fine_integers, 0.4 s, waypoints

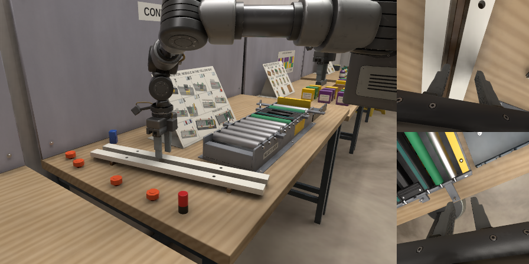R 411 -340 1046, 0 0 -100, 0 -100 0, 30. L 551 441 868, 0 0 -100, 38 -92 0, 46. Base. Camera -114 916 1214, 69 -65 -33, -69 -73 1
41067,-33976,104649,31413,-54,19,2960,55052,44134,86850,-30795,-6137,-46,4587,0,0,0

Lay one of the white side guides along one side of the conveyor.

41036,-34006,104639,31410,-56,32,2960,50883,42079,86231,-30824,-6149,-13,4587,-9,0,-1
